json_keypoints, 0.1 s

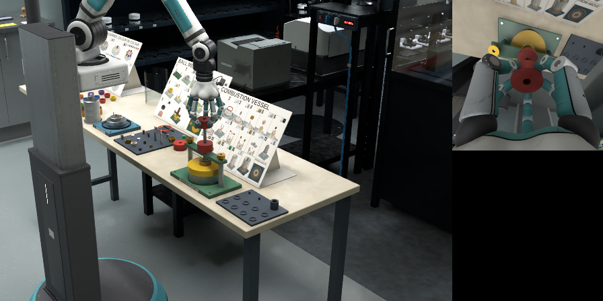R 294 -401 1095, 0 0 -100, -66 -75 0, 50, tips 0 -34 146, 30 -10 146, 19 26 146, -19 26 146, -32 -10 146. Base. Camera -922 -2042 1855, 57 72 -40, 78 -62 1
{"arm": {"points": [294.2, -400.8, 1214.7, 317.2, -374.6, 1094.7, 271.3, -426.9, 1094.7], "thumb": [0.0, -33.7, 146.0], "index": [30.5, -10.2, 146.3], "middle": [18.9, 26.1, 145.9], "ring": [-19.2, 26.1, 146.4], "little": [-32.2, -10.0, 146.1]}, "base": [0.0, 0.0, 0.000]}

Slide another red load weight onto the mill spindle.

{"arm": {"points": [294.4, -400.0, 1211.7, 312.6, -379.3, 1091.7, 276.3, -420.7, 1091.7], "thumb": [0.0, -3.7, 130.1], "index": [-8.9, 0.7, 120.3], "middle": [-6.9, -4.9, 120.9], "ring": [6.5, -7.0, 119.4], "little": [8.8, -1.9, 120.1]}}
